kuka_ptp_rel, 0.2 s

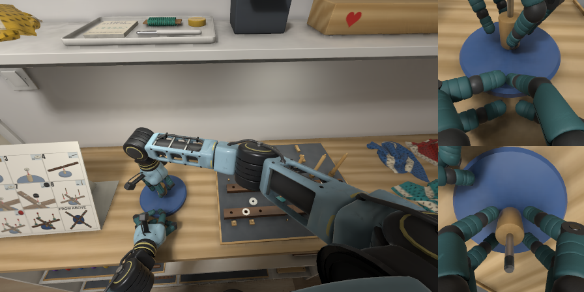R joints 65 1 -74 58 60 -89 24, 521 18 60, 0 0 -100, 87 49 0, 27, tips 19 -21 131, 19 22 131, -19 21 131, -19 -21 131. L joints 0 32 -53 115 -32 -43 150, 446 43 34, 84 -32 -45, -35 -94 0, 0, tips 1 1 132, 19 -13 106, -19 -13 105, -19 13 105. Torso joints 722. Base. Head -24 46. Camera 126 -32 623, 64 -28 -72, -41 -91 0

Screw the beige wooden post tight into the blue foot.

R: PTP_REL {A1 1.17, A2 0.33, A3 -2.07, A4 -0.03, A5 2.27, A6 1.04, A7 -22.56}
R: GRIP(26.3)
L: PTP_REL {A1 -0.04, A2 0.02, A3 0.01, A4 -0.01, A5 -0.06, A6 0.04, A7 0.05}
L: SET_thumb({thumb_x 0.7, thumb_y -0.8, thumb_z -1.0})
